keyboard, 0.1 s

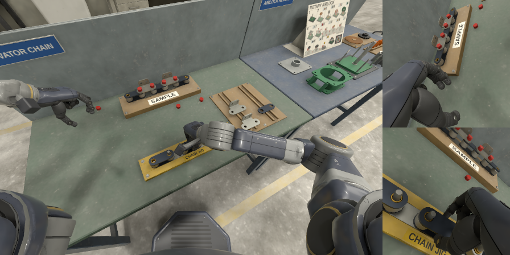R 0 533 304, -3 100 1, -46 -2 89, 20, tips 15 22 124, 15 69 125, 7 45 63, -10 43 56, -22 42 51. L -368 393 327, 0 100 0, -43 0 -90, 49, tips 15 -15 124, 24 -79 126, 6 -79 126, -10 -40 66, -21 -39 60. Base. Head 0 54. Camera 1435, 0 81 58, 100 0 0

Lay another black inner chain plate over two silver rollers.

R> z2 thumb 0 -1 0 index 0 1 0
